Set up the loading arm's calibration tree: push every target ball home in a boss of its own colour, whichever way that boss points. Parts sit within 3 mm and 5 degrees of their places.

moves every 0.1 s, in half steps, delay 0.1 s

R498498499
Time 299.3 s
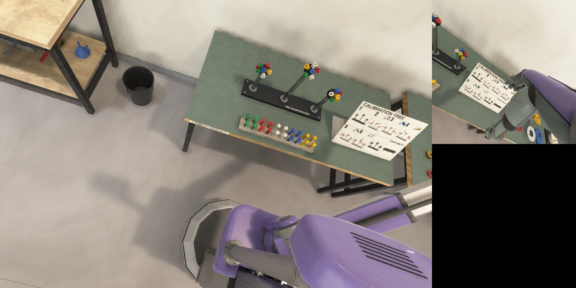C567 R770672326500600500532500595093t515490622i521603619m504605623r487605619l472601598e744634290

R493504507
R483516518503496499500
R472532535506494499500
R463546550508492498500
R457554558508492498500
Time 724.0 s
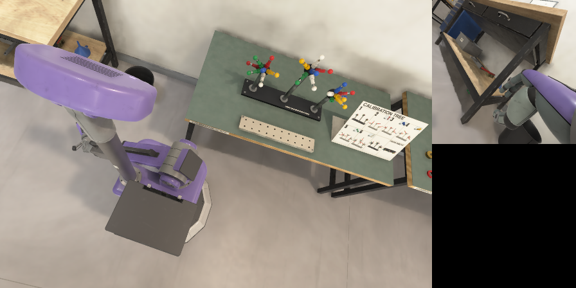C567 R363879402477583550463445575038t515521622i524574623m506574623r491531578l482532570e405835351

R500542500e500546500
R501540498e498542499
R503538499e500542500
R502542501e502546501
R502544501e499548502
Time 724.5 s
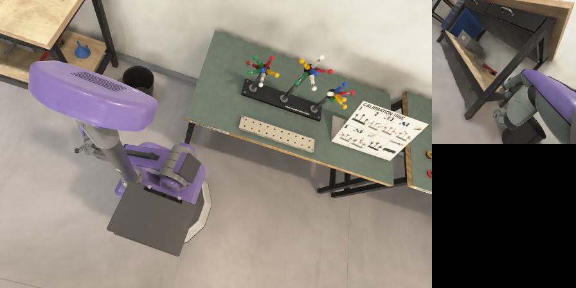C567 R363890402477583550463445575038t515521622i524574623m506574623r491531578l482532570e405846351

R500544500e500548500
R500544500e500548500
R500542500e498546499
R500544500e499546502
R500542500e500546500
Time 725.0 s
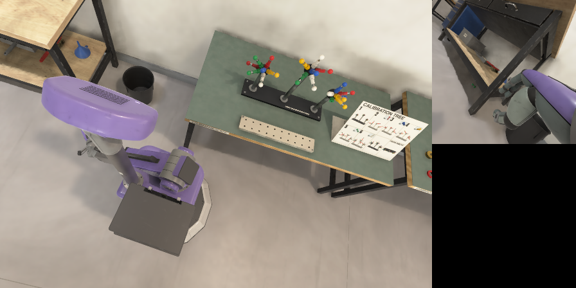C567 R363902402477583550463445575038t515521622i524574623m506574623r491531578l482532570e405858351

R502542501e497544501
R503540499e500542500
R500542500e500546500
R500542500e500546500
R500540500e500544500
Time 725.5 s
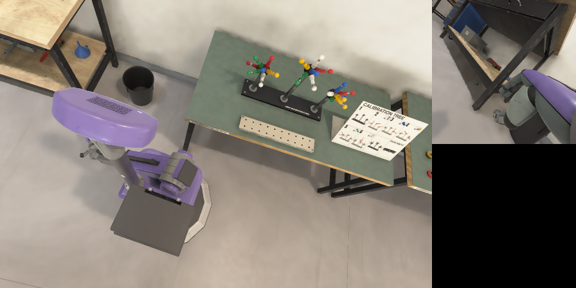C567 R363913402477583550463445575038t515521622i524574623m506574623r491531578l482532570e405869351

R503538499e500540500
R500540500e500544500
R500544500e499546502
R500544500e500548500
R502542501e500546500
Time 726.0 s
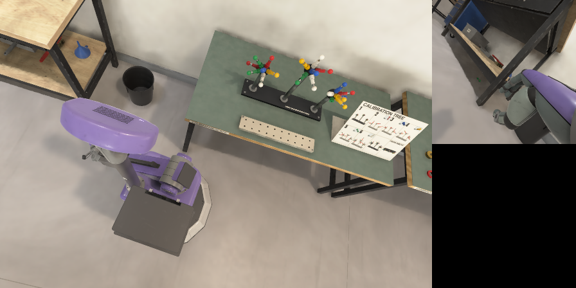C567 R363924402477583550463445575038t515521622i524574623m506574623r491531578l482532570e405881351

R502544501e500548500
R500546500e499548502
R500548500e498550499
R500540500e500544500
R500536500e500540500
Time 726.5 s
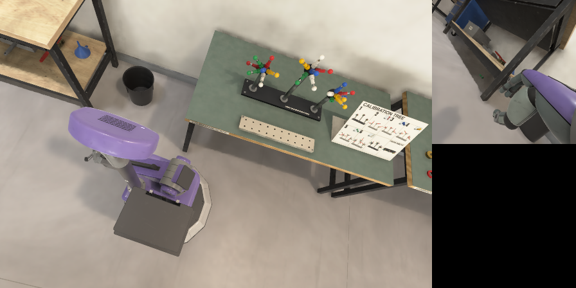C567 R363937402477583550463445575038t515521622i524574623m506574623r491531578l482532570e405893351

R501538498e500542500
R501544498e500548500
R500544500e500548500
R500542500e500546500
R502534501e500538500
